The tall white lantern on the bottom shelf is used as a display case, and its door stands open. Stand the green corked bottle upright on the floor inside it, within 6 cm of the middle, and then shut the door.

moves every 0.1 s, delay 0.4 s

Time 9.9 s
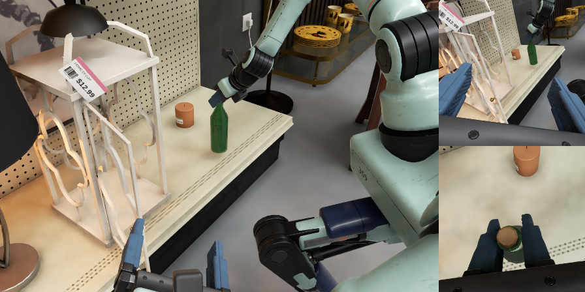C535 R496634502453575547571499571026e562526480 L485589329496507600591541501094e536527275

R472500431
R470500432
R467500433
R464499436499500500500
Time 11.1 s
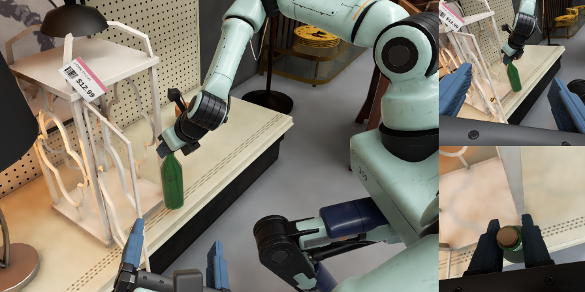C535 R463635440453575546570500571026e523543460 L485589329496507600591541501094e536527275

R450501517
R463503513
R477506508
R488508504
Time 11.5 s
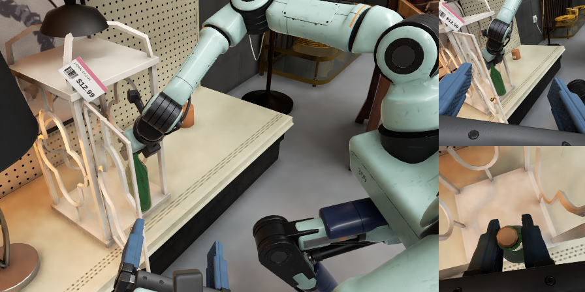C535 R440635440454576546570500571026e517550452 L485589329496507600591541501094e536527275

R495506502
hold
hold
hold
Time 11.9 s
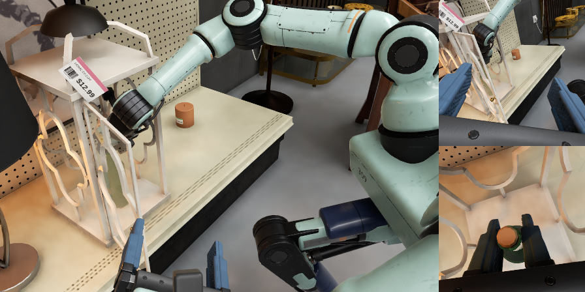C535 R426636444453576546570500571026e513556446 L485589329496507600591541501094e536527275

R500501501500500500538 L495500505497499498500
L490501510494497497482
L483501518489495494500
R502500499 L479502522486494492473
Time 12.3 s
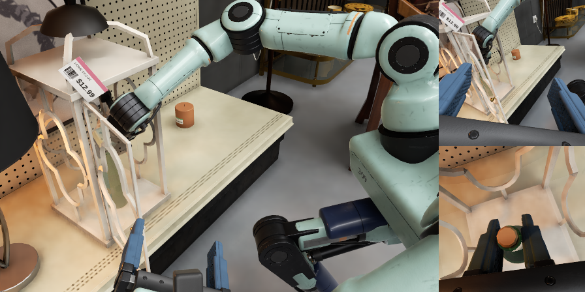C535 R425638445453575546570500571026e512557445 L485589329496507600591541501094e536527275

R509500491 L476501526484493491500
R519499483 L474501527483492491474
R534498474 L474501528482492491500
R547497471 L473502527482491490482
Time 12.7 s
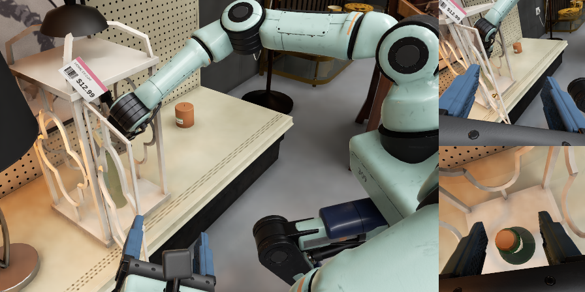C535 R425638445453575546570500571064e512558445 L481589333493515599593537501062e535525276

R558497473e511482517 L474502527482491490500
R565497480500500500505e513483519 L473501527482491490493
R569497490500501499500e517481523 L474501527482492491500
R571497498499503498509e518483523 L474501527482492491500
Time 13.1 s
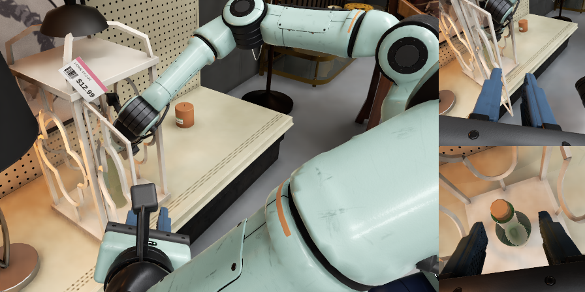C535 R432637439453575546570500571064e513555447 L473589342488534593596527503012e534518284

R571496505497506497500 L474501526482492491500
R572497510496509496514 L474500526482491490500
R572497514495511496500 L474500526482491490500
R571497516495512496500 L474500526482491490500
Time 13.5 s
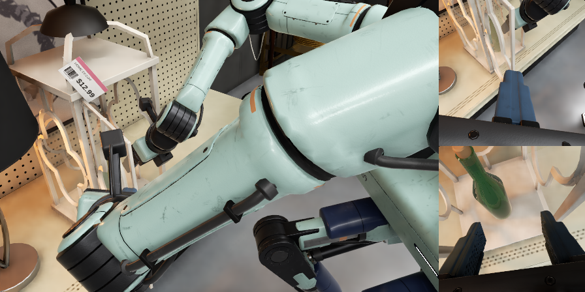C535 R453636433453575546570500571078e517549453 L464590351484554583598517507000e532513293

R571496518495512495500e528481524 L475500526482492491500
R569496519495512495500e530481524 L476500525483492491500
R560496517495511495500e528484520 L480499522485493492500
R548497514496509496500 L484500517488494494500
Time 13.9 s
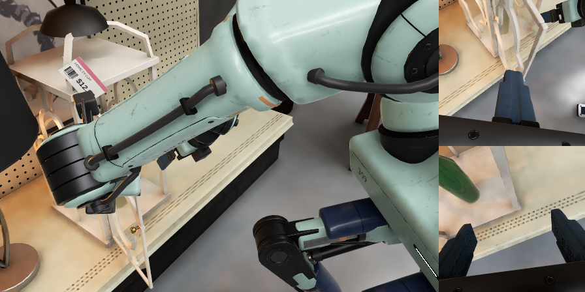C535 R476635436460579546576501565092e524543461 L456590359485571569599508514000e530511307

R531498509 L490500511
L495500506496498498500
hold
L500500500
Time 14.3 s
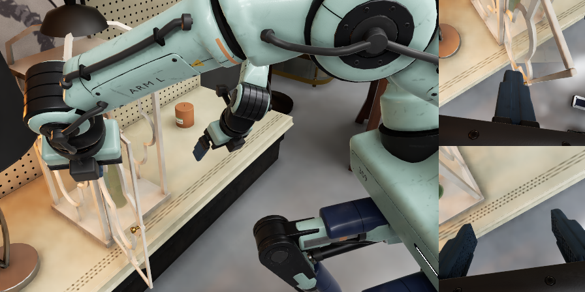C535 R498634442470583546584500554092e533537468 L448590367488584553598501521000e526515322

hold
hold
L500500500
L502500501
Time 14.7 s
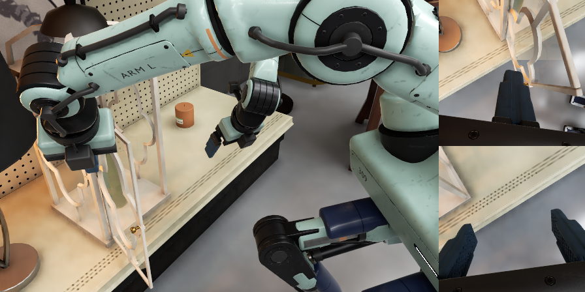C535 R503633443473585546586500551092e537535470 L447590369488587548597500524000e524518328

L511500505501498500500
L521500511501496500500
L530500518501495501500
L535500524500494501500
L538500530500493500500
L538500537500491500500
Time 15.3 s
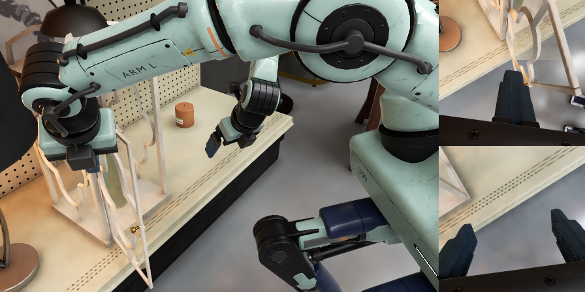C535 R503633443473585546586499551092e537535470 L447590369488587548597500524000e525517328

L536500544500491500500
L533500550501490500500
L527500555501490500500
L520500559501490500500
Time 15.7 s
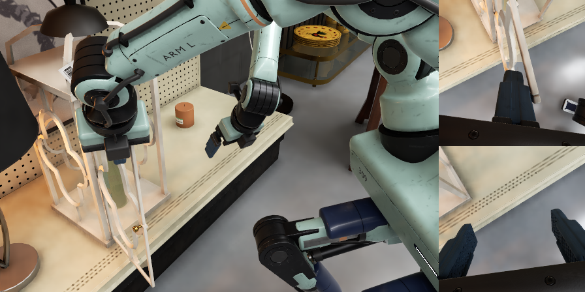C535 R503633443473585546586499551092e537535470 L458590376484586548595500531000e531507329

L512500561500490500500
L504499563501489500500
L496499563501489501500
L488499562501489501500
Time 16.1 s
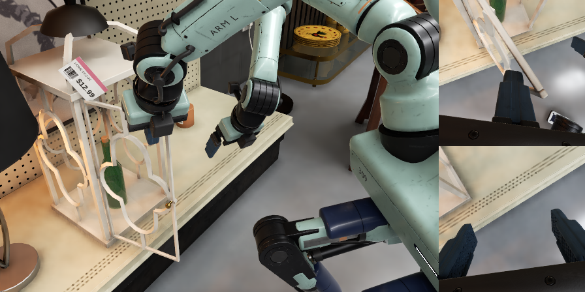C535 R503633443473585546586499551092e537535470 L469590392479586547591500541000e538500336

L480500559501490501500
L474500556501490501500
L472500547501491501500
L473499538501492501500
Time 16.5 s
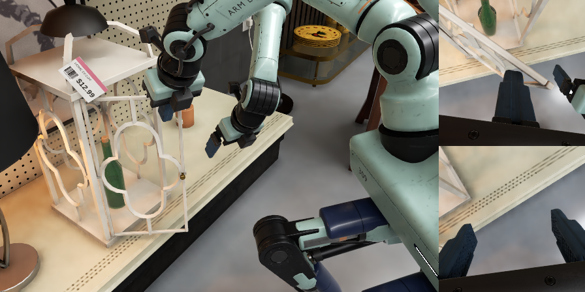C535 R503633443473585546586499551092e537535470 L471590412473585545586500552000e542503352

L477500527501494501500
L482500518500495501500
L489500510
L495500505500499500500
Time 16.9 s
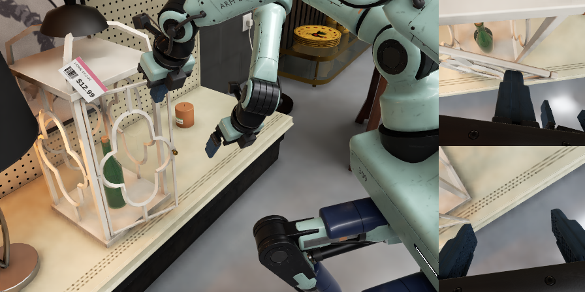C535 R503633443473585546586499551092e537535470 L464590431468585542579500561000e543516368

hold
hold
hold
hold
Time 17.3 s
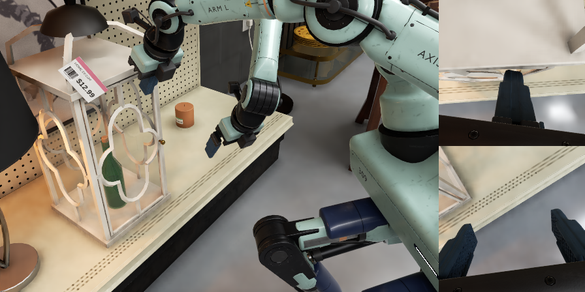C535 R503633443473585546586499551092e537535470 L457590438465585540575500566000e539530373

L507499493
L514499485500500500540
L522498471500500500540
L526497459500500500540
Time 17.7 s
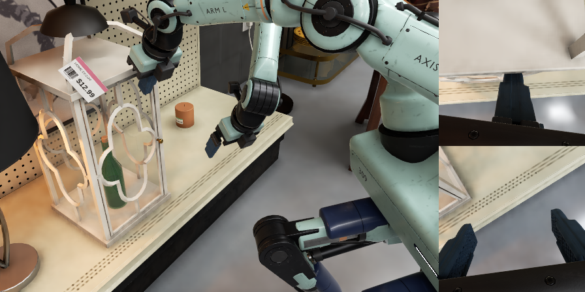C535 R503633443473585546586499551092e537535470 L457590438465585540575500566000e539531373

L525496449500500500540
L521495446500500500540
L515496451500500500514
L509497460
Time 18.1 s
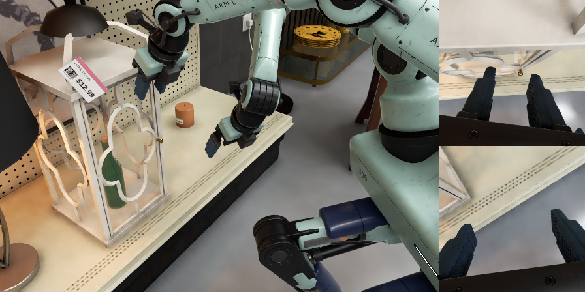C535 R503633443473585546586499551092e537535470 L461590433465585540575500566052e542522371

L504498475499500499500
L502499487
L501500496
hold
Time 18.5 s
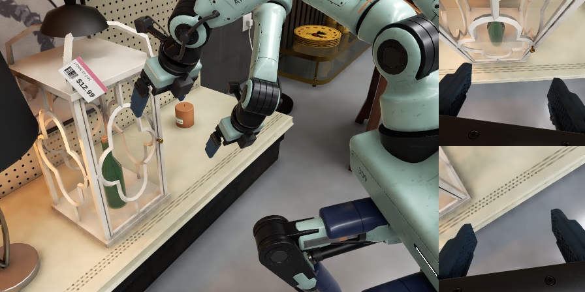C535 R503633443473585546586499551092e537535470 L467588416464584541575500566094e546505361

hold
hold
hold
hold
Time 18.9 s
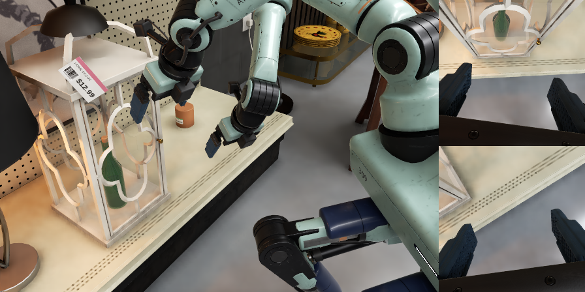C535 R503633443473585546586499551092e537535470 L468588411465585540575500566094e546501356

hold
hold
hold
hold
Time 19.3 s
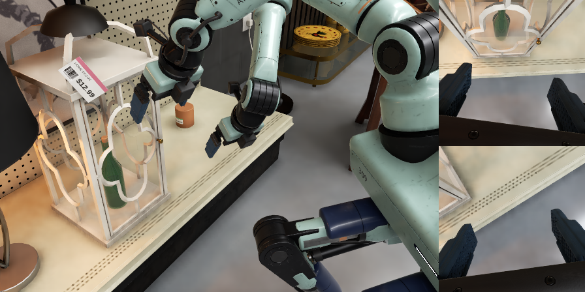C535 R503633443473585546586499551092e537535470 L468588411465585540575500566094e546502356

hold
hold
hold
hold
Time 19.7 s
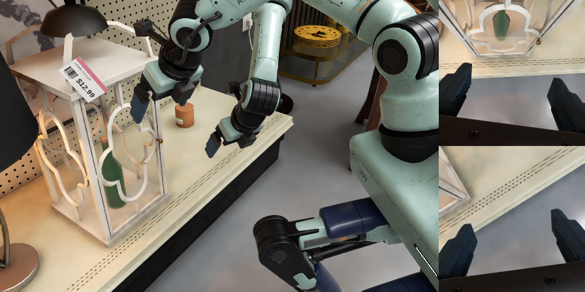C535 R503633443473585546586499551092e537535470 L468588411465585540575500566094e546502356

done
